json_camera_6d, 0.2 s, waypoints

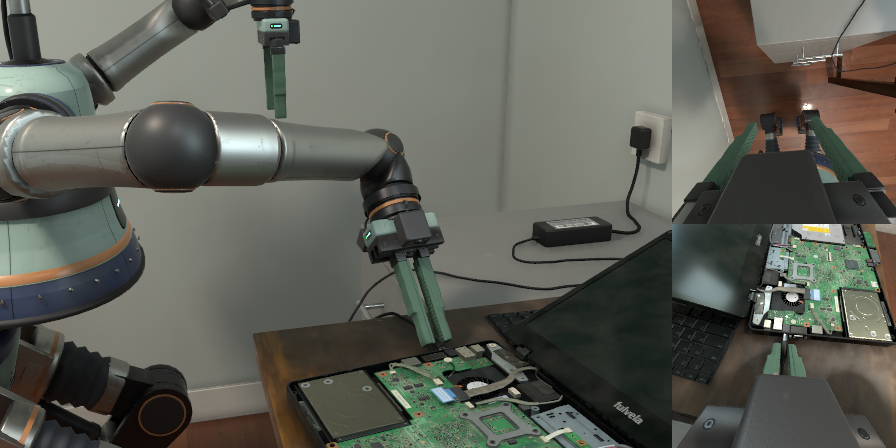R 109 122 815, 26 90 -36, -93 13 -34, 10. L -97 -190 1187, 2 95 31, 22 30 -93, 80. Camera 394, -2 -95 -31
{"right": {"position": [0.109, 0.122, 0.815], "rotation": [0.258, -0.422, -0.869, -0.931, 0.133, -0.341], "gripper": 0.010}, "left": {"position": [-0.097, -0.190, 1.187], "rotation": [0.974, -0.091, 0.206, 0.224, 0.299, -0.927], "gripper": 0.080}}

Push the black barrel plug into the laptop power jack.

{"right": {"position": [0.110, 0.123, 0.812], "rotation": [0.258, -0.424, -0.868, -0.930, 0.133, -0.341], "gripper": 0.000}, "left": {"position": [-0.097, -0.190, 1.187], "rotation": [0.974, -0.091, 0.206, 0.224, 0.299, -0.927], "gripper": 0.080}}
